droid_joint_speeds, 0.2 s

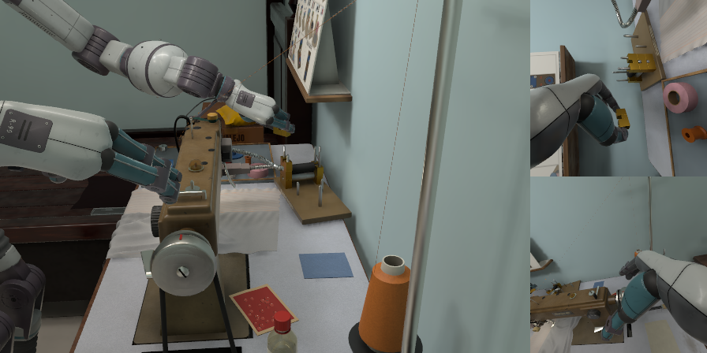R joints 11 32 32 112 71 -84 21, 552 -452 306, 12 70 -71, 98 -18 0, 119, tips 21 -14 152, 30 130 154, 6 130 155. L joints 38 41 -49 102 -9 -55 5, 753 264 124, 55 59 -59, -76 65 -5, 24, tips 21 -27 153, 22 -87 155, 9 -55 79. Torso joints 555. Base. Camera 750 -984 547, -3 91 -41, 100 3 -2

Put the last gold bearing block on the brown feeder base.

[0.00, 0.00, 0.00, 0.00, 0.00, 0.00, 0.00, 0.00, 0.000, 0.000, 0.000, 0.000, 0.000, 0.000, 0.000, 0.000, 0.000, 0.50, 0.07, -0.40, -0.26, 0.83, 0.95, -0.76, 0.93, 0.000, 0.000, 0.000, 0.000, 0.000, 0.000, 0.000, 0.000, 0.000, 0.000, 0.000, 0.000, 0.00]
